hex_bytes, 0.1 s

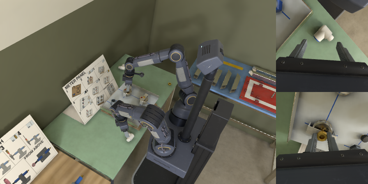R 46 1186 1227, 0 100 0, -2 0 -100, 26. L 48 1211 876, 26 97 5, 19 0 -98, 78. Base. Camera 1296, 7 70 71, 99 -10 0

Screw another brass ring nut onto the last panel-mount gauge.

800800800802800AC7FFF8008008008008008004B6800800800
